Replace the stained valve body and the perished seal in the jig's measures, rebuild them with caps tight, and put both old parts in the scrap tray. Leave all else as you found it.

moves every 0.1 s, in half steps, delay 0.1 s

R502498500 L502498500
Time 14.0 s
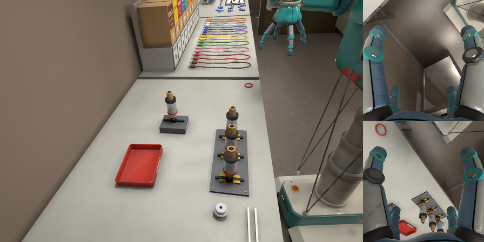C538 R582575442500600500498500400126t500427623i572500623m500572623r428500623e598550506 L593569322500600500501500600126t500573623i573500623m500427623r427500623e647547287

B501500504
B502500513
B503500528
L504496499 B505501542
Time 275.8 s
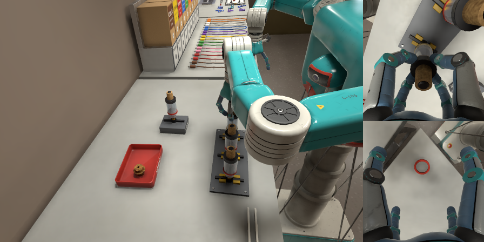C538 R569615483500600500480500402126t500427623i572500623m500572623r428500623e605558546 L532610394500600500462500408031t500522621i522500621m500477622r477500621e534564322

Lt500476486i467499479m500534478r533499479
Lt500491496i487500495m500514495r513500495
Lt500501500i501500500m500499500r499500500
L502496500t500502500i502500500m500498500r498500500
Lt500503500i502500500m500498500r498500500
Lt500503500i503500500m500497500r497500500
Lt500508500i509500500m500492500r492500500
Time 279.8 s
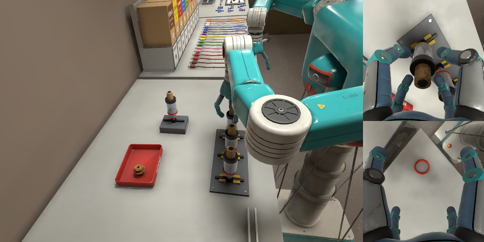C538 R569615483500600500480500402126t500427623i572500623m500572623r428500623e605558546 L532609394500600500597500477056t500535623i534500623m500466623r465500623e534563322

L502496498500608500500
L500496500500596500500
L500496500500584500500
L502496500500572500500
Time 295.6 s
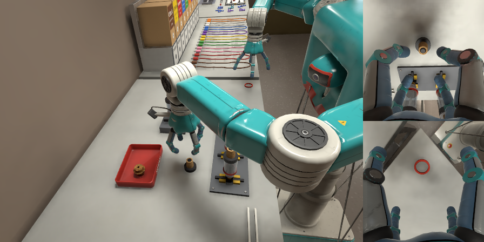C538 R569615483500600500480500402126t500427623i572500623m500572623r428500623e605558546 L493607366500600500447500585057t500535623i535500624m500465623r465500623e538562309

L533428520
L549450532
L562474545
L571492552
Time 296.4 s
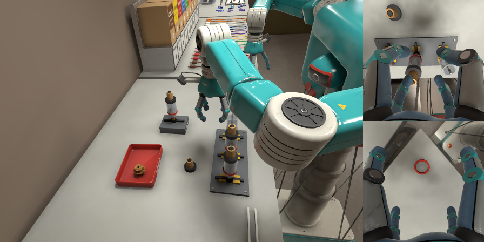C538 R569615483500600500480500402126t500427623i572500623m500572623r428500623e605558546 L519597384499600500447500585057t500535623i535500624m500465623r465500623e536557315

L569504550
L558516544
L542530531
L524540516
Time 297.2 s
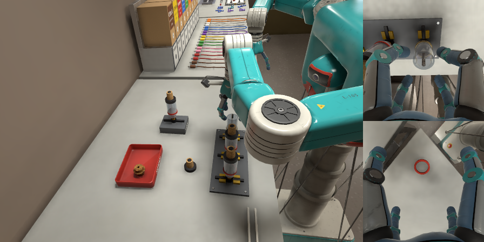C538 R569615483500600500480500402126t500427623i572500623m500572623r428500623e605558546 L532610394500600500447500585057t500535623i535500624m500465623r465500623e534564322

hold
hold
hold
L502500500
L500504500
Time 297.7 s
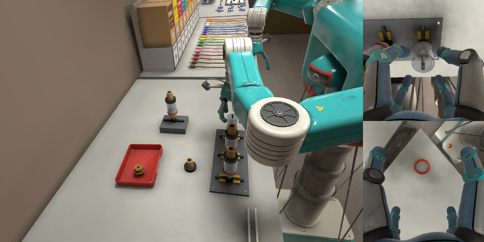C538 R569615483500600500480500402126t500427623i572500623m500572623r428500623e605558546 L532611394500600500447500585057t500535623i535500624m500465623r465500623e534565322

L500508500
L500512498
L500514498
L500514500
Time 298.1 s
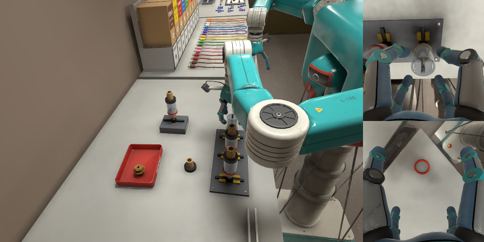C538 R569615483500600500480500402126t500427623i572500623m500572623r428500623e605558546 L532613394500600500447500585057t500535623i535500624m500465623r465500623e535567322

L500512500
L500508500
hold
L502498500
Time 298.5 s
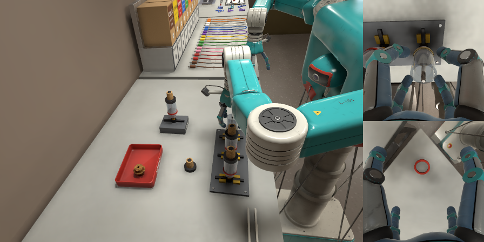C538 R569615483500600500480500402126t500427623i572500623m500572623r428500623e605558546 L532616394500600500447500585057t500535623i535500624m500465623r465500623e535568322

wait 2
Lt500496500i495500500m500504500r504500500
Lt500488500i487500500m500512500r512500500
Lt500488500i487500500r512500500
Lt500487500i487500500m500512500r513500500
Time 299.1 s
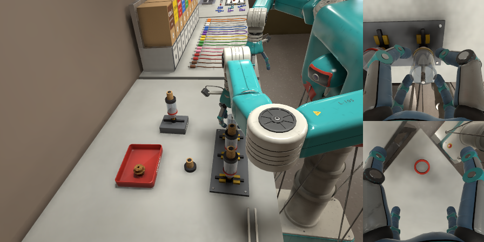C538 R569615483500600500480500402126t500427623i572500623m500572623r428500623e605558546 L532616394500600500447500585043t500527623i528500624m500471623r471500624e535568322

Lt500494500i493500499r506500500
Lt500498499i497500498m500502499r502500499
Lt500495497i491500496m500507496r508500496
Lt500491495i487500494m500512494r513500494
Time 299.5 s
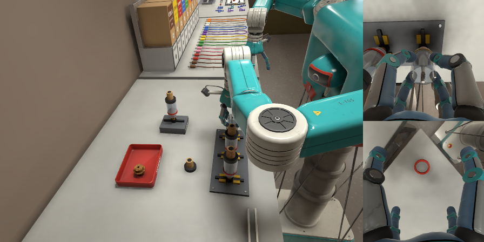C538 R569615483500600500480500402126t500427623i572500623m500572623r428500623e605558546 L532616394500600500447500585034t500523624i523500624m500475624r476500624e535568322

Li487500495m500513495
L502496500i487500495m500512496
Lt500492497
hold
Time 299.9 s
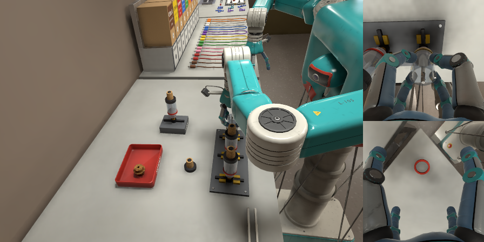C538 R569615483500600500480500402126t500427623i572500623m500572623r428500623e605558546 L532616394500600500447500585032t500522623i522500623m500476623r477500623e535568322

hold
L502494500
L502490498
L500488498
L500486500
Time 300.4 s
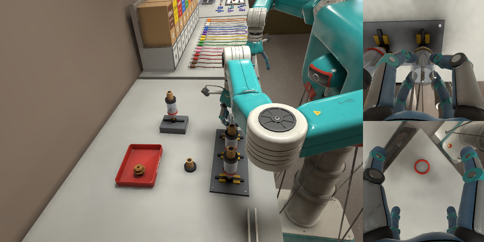C538 R569615483500600500480500402126t500427623i572500623m500572623r428500623e605558546 L532616394500600500447500585032t500522623i522500623m500476623r477500623e535567322

L500484500
L502484500
L502488498
L502492500
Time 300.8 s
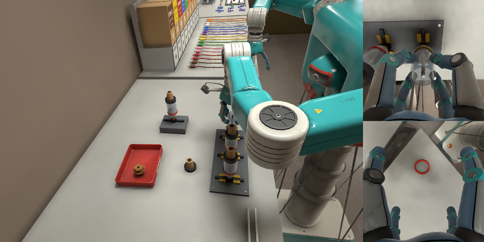C538 R569615483500600500480500402126t500427623i572500623m500572623r428500623e605558546 L532613394500600500447500585032t500522623i522500623m500476623r477500623e535566322

L502494500
hold
hold
L502486498
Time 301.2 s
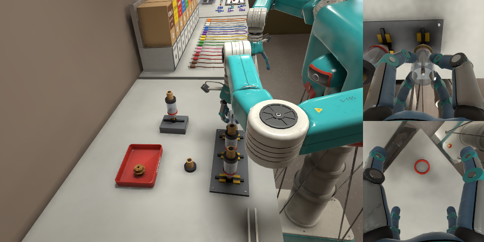C538 R569615483500600500480500402126t500427623i572500623m500572623r428500623e605558546 L532613394500600500447500585032t500522623i522500623m500476623r477500623e535566322

L502476498
L502464498
L500454498
L500442498
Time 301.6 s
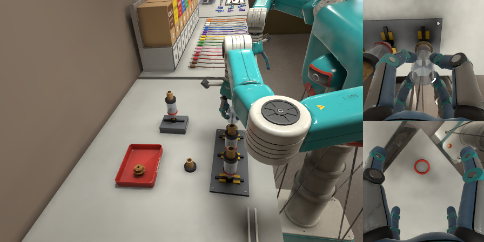C538 R569615483500600500480500402126t500427623i572500623m500572623r428500623e605558546 L532606394500600500447500585032t500522623i522500623m500476623r477500623e534562322

L497434495
L485432477e507444481
L471440457e515438460
L457462442
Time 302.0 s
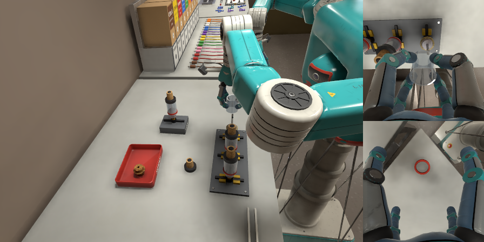C538 R569615483500600500480500402126t500427623i572500623m500572623r428500623e605557546 L528593389500600500447500585032t500522623i522500623m500476623r477500623e536551318

L448484435
L443494430
L445498428
L449496427
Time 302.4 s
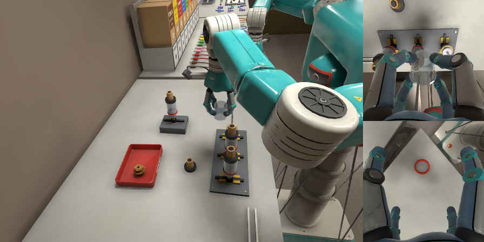C538 R569615483500600500480500402126t500427623i572500623m500572623r428500623e605558546 L516592374500600500447500585032t500522623i522500623m500476623r477500623e540551307

L451492427
L451492427
L449494427
L447496426
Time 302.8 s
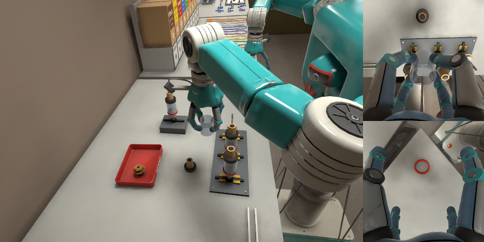C538 R569615483500600500480500402126t500427623i572500623m500572623r428500623e605558546 L505591359500600500447500585032t500522623i522500623m500476623r477500623e544551299

L449500427
L450510431
L453522440
L466546460
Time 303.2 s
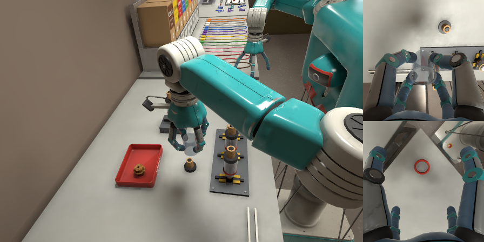C538 R569615483500600500480500402126t500427623i572500623m500572623r428500623e605558546 L494594344500600500447500585032t500522623i522500623m500476623r477500623e546553295

L483570479
L499584494
L506586499
L506576501
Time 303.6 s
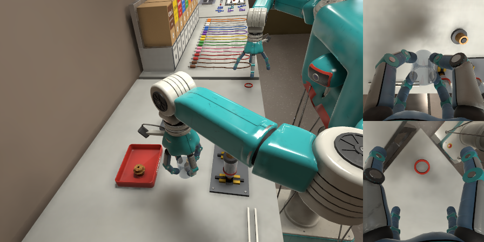C538 R569615483500600500480500402126t500427623i572500623m500572623r428500623e605558546 L492611341500600500447500585032t500522623i522500623m500476623r477500623e546561293

L502564500
L499552504
L499544504
L502532500
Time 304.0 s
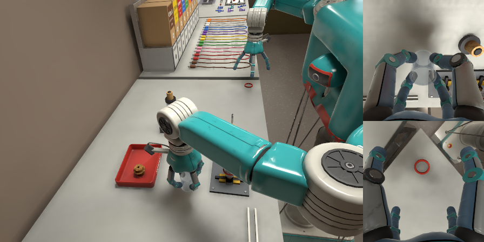C538 R569615483500600500480500402126t500427623i572500623m500572623r428500623e605558546 L492624342500600500447500585032t500522623i522500623m500476623r477500623e546567294

L502520498
L502508500
hold
hold
